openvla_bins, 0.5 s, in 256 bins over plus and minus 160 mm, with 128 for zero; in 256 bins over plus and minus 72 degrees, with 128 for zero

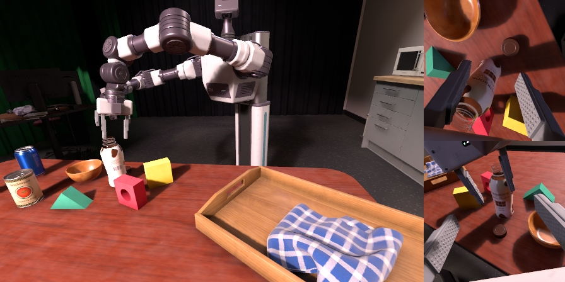R -401 -81 793, 42 57 -71, -89 12 -43, 104. L -357 -13 719, -10 97 21, 84 -3 54, 60. Camera 373, -5 -93 -35

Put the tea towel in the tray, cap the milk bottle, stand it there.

123 138 121 126 134 120 255 129 156 151 130 142 111 146
